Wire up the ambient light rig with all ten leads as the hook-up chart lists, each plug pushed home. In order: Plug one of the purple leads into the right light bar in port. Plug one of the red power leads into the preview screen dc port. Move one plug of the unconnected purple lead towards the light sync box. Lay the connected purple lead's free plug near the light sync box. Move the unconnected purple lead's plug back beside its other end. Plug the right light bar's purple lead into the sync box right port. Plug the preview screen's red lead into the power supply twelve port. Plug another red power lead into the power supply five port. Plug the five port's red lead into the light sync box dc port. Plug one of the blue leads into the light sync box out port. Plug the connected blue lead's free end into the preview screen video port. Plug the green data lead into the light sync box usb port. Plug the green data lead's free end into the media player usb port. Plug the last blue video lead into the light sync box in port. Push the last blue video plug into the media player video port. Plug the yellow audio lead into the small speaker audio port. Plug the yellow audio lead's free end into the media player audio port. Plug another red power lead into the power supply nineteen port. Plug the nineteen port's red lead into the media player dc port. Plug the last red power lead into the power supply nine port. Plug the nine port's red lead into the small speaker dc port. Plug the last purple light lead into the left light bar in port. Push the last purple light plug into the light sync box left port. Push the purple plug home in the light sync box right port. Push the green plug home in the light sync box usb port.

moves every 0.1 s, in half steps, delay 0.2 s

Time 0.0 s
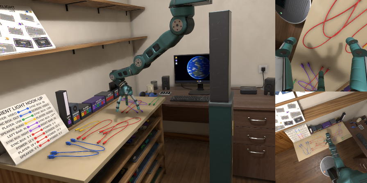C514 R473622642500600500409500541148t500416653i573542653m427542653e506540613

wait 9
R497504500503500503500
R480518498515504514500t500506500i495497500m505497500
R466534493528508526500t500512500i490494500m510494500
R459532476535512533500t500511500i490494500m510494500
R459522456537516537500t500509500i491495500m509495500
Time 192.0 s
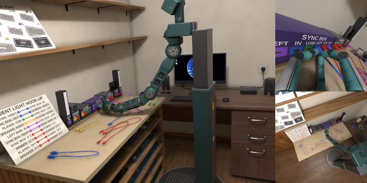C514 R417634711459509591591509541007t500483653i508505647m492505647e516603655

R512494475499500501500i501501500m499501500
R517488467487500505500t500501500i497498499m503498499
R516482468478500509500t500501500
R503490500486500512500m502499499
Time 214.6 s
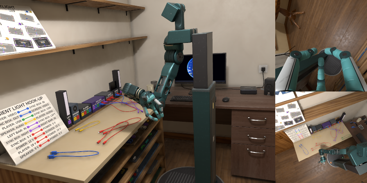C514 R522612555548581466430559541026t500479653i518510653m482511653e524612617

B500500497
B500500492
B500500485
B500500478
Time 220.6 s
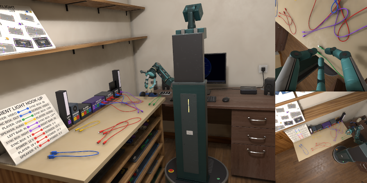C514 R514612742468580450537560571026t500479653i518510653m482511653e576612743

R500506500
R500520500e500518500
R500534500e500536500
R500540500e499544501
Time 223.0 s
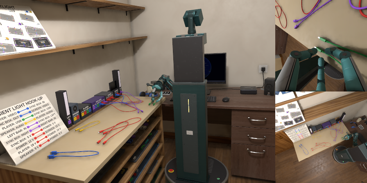C514 R525639724467580450544560567026t500479653i518510653m482511653e594634723

R500506500
R500504500
hold
hold
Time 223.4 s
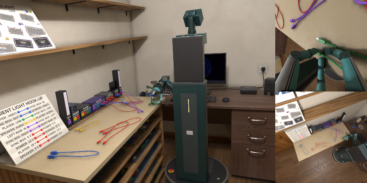C514 R524643723466580450544560566024t500479653i517510652m483510652e595634721

Ri487493495m513493495
Ri486492494m514492494
hold
hold
Ri495498498m505497498
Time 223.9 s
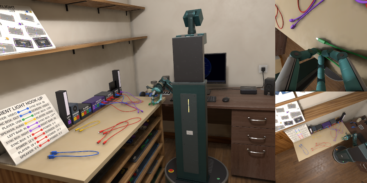C514 R524643723466580450545560566009t500479653i508504648m492504648e595634721

Ri495498497
Ri495498497
Ri495498497m505498497
Ri495498497
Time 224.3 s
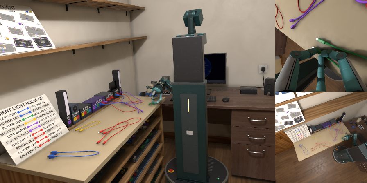C514 R524643723466580450545560566009t500479653i507504649m493504649e595634721

Ri495498497
hold
hold
R500490500
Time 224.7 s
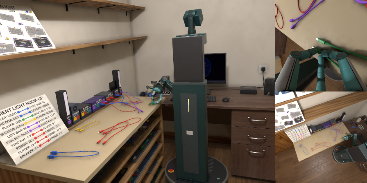C514 R524643723466580450544560566009t500479653i507504649m493504649e595634721

R500478500
R500458500
R500442500
R500432500
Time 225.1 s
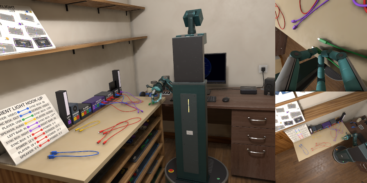C514 R524640723466580450545560566009t500479653i507504649m493504649e594634722

R501436499
R501460499
R500486500
hold
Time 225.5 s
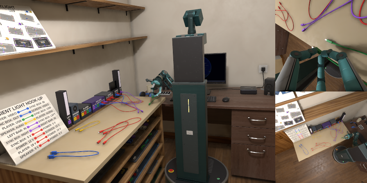C514 R524627723466580451545560566009t500479653i507504649m493504649e589632726

hold
Rt500507500i485492489m515492489
hold
Rt500509499
Rt500510498
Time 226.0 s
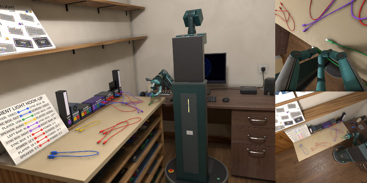C514 R524626723466580450544560566008t500480653i507504649m493504649e589632727

Rt500512496
Rt500512496
Rt500510495
hold
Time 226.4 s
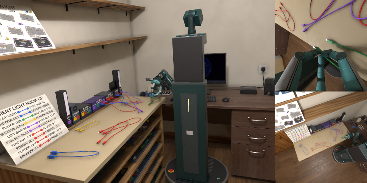C514 R524626723466580450544560566003t500487653i507504649m493504649e589632727

hold
hold
hold
hold
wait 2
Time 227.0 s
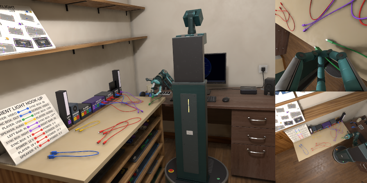C514 R524626723466580450545560566001t500491651i507504648m493504649e589632727

hold
hold
R485454522508508518500
R472408542514516535500
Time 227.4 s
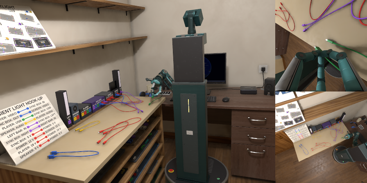C514 R524626723466580450544560566000t500491651i507504648m493504649e589632727

R471390546512518541500
R473390541507516539500
R476386535503514541500
R476384529499512540500
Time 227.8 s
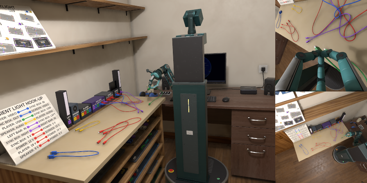C514 R518607731443572461537565567001t500491651i507504648m493504649e585629733

R478384524494510538500
R481382518493508537500
R481384518489504536500
R478384518486498533500
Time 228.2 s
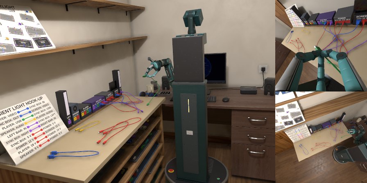C514 R513581737422552466522574563001t500491651i507504648m493504649e581624743

R475384518481494529500
R474380517478492526500
R467382516477490522500
R457388517474488517500
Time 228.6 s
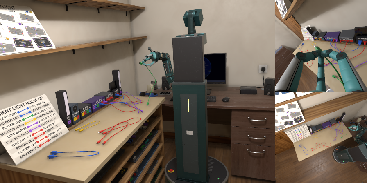C514 R508555741413529460503584554001t500491651i507504649m493504649e575616753

R443400521471486511500
R432414524469486504500
R426434527472488495500
R426450524474490493500
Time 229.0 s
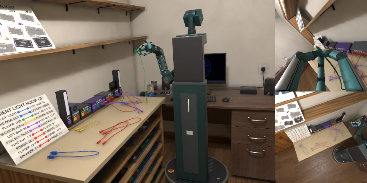C514 R497532745416511447490593536001t500491651i507504649m493504649e564603760

R434466521480494490500
R448478515487496491500
R471488508494498495500
hold
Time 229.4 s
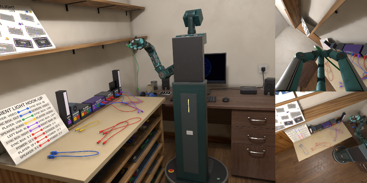C514 R483521749421507439494598519001t500491651i508504649m493504649e554591762

hold
hold
hold
hold
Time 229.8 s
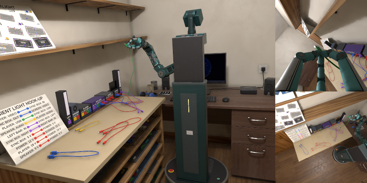C514 R480520750421507439495598517001t500491651i508504649m493504649e552588762

hold
hold
hold
hold
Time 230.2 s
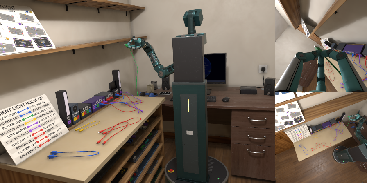C514 R480520750421507439495598517001t500491651i508504649m493504649e552588762

hold
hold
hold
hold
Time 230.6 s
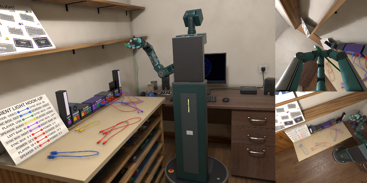C514 R480520750421507439495598517001t500491651i508504649m493504649e552588762

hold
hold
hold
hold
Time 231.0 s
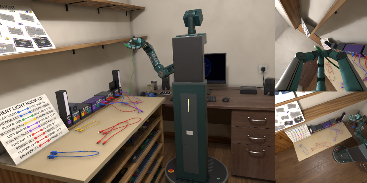C514 R480520750421507439495598517001t500491651i508504649m493504649e552588762

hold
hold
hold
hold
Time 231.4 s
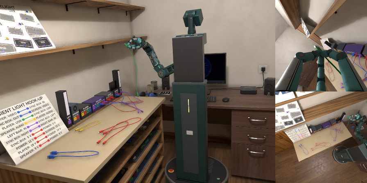C514 R480520750421507439495598517001t500491651i508504649m493504649e552588762

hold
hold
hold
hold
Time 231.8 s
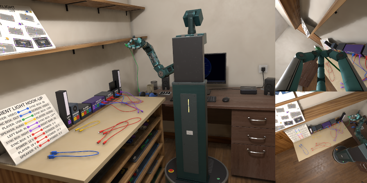C514 R480520750421507439495598517001t500491651i508504649m493504649e552588762

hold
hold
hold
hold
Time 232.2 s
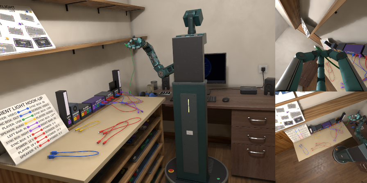C514 R480520750421507439495598517001t500491651i508504649m493504649e552588762

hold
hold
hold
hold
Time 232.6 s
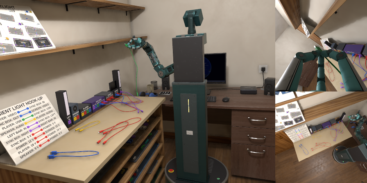C514 R480520750421507439495598517001t500491651i508504649m493504649e552588762

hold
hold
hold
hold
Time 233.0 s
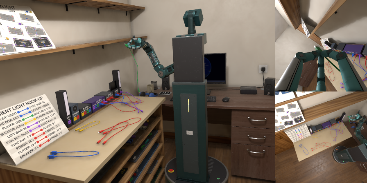C514 R480520750421507439495598517001t500491651i508504649m493504649e552588762

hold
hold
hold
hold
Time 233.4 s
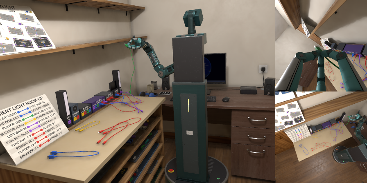C514 R480520750421507439495598517001t500491651i508504649m493504649e552588762

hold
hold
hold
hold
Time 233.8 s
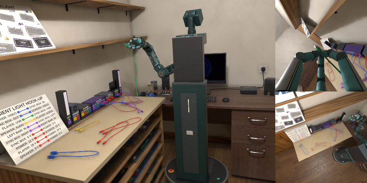C514 R480520750421507439495598517001t500491651i508504649m493504649e552588762

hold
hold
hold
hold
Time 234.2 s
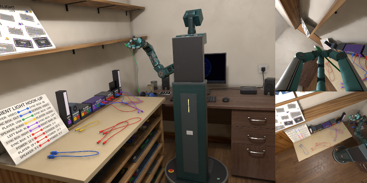C514 R480520750421507439495598517001t500491651i508504649m493504649e552588762

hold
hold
B497500500
B491500500
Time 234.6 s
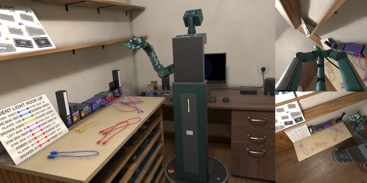C514 R480520750421507439495598517001t500491651i508504649m493504649e552588762

B484500501
B477500501
B470500501
B464500501
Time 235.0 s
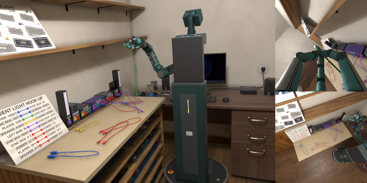C514 R479520746421507439495598517001t500491651i508504649m493504649e551588759

B458500502
B452500502
R498500496 B447500502
B443500502
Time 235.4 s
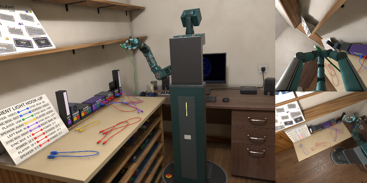C514 R472520730421507438495598517001t500491651i508504649m493504649e545588745

B439500502
B435500502
B432500503
B429500503
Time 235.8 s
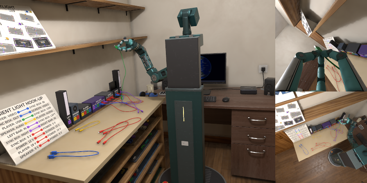C514 R461521706422507438495598517001t500491651i508504649m493504649e535588722

B428500503
B427500503
B428500503
B428500502
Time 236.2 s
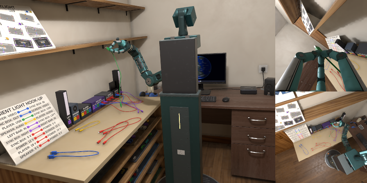C514 R449521676422507437495598517001t500491651i508504649m493504649e522588693

B429500502
B431500502
B434500503
B437500503
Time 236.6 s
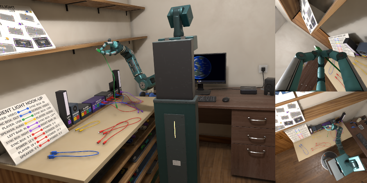C514 R437521647423507437495598517001t500491651i508504649m493504649e510588664

B440500502
B444500502
B450500502
B455500502
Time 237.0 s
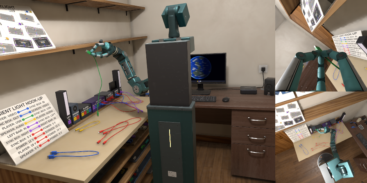C514 R426521621423507437495598517001t500491651i508504649m493504649e499588638

B461500501
B467500501
B474500501
B480500500
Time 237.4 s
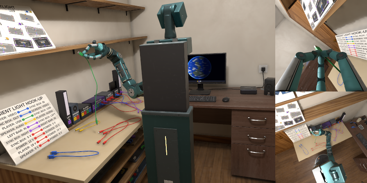C514 R419521602423507436495598517001t500491651i508504649m493504649e491588619

B487500500
hold
hold
hold
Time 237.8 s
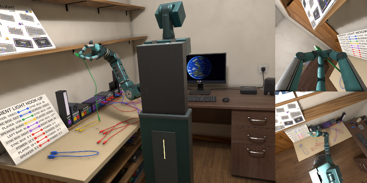C514 R416521595424507436495598517001t500491651i508504649m493504649e488588610

hold
hold
hold
hold
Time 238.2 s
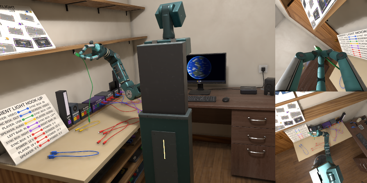C514 R416521596423507436495598517001t500491651i508504649m493504649e488588610

hold
hold
hold
hold
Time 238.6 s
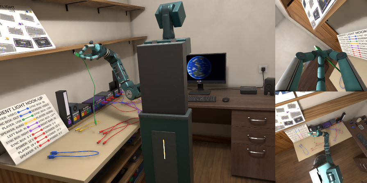C514 R416521596423507436495598517001t500491651i508504649m493504649e488588610

R501500501 B500500501
B500500502
R502500504 B500500504
R502500504500502500500 B500500505
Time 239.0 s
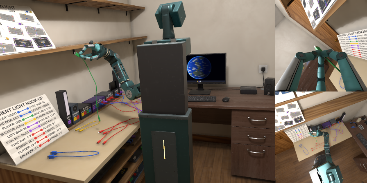C514 R416521596424507436495598517001t500491651i508504649m493504649e488588610

R503498503 B500500507
R505500507500502500500 B500500508
R505500510 B500500509
R506500511500502500500 B500500509
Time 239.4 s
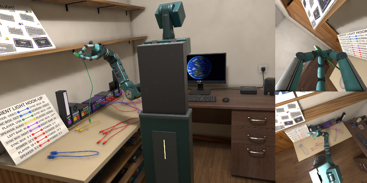C514 R416520595424507435495598517001t500491651i508504649m493504649e487588610

R508498512500504500500 B500500510
R508500515500504500500 B500500511
R509500517500504500500 B500500513
R508500518500504500500 B500500514
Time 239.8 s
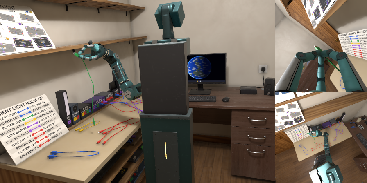C514 R415520594424507435494598517001t500491651i507504649m493504649e487588610

R509500519500504500500 B500500515
R509500522500506500500 B500500515
R511500524500506500500 B500500516
R512500525500506500500 B500500517
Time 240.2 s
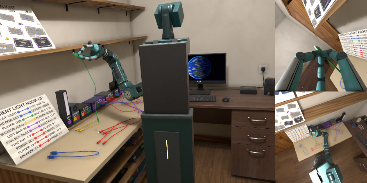C514 R415521593425507434494598517001t500491651i507504649m493504649e486588610

R514500526500506500500 B500500519
R515500528500506500500 B500500519
R514500529500508500500 B500500520
R514500532500508500500 B500500520
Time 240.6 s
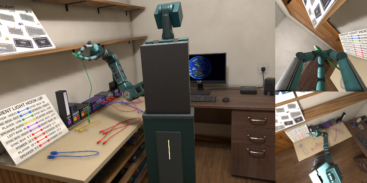C514 R415521592425507434494598517001t500491651i507504649m493504649e485589609

R516498533500508500500 B500500521
R517498532500508500500 B500500522
R516500533500508500500 B500500523
R517500535500508500500 B500500523
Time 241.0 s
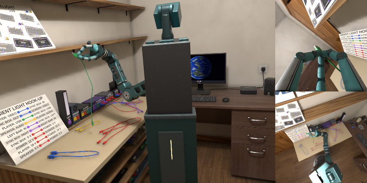C514 R414520592426507434494598517001t500491651i507504649m493504649e484589610

R517500538500508500500 B500500523
R517500538500508500500 B500500524
R517498538500510500500 B500500524
R519498539500510500500 B500500524
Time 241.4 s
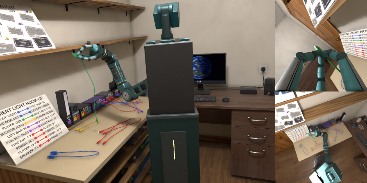C514 R414521591426507433494598517001t500491651i507504649m493504649e482590610

R519500539500510500500 B500500524
R520500540500510500500 B500500525
R519500539500508500500 B500500526
R519500539500508500500 B500500525
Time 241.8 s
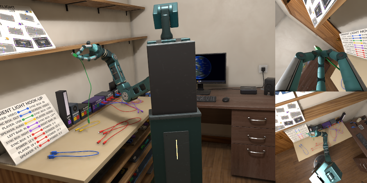C514 R414521590426507433494598517001t500491651i507504649m493504649e481590610

R519500542500510500500 B500500525
R520500543500510500500 B500500525
R519500542500510500500 B500500525
R519500542500510500500 B500500525
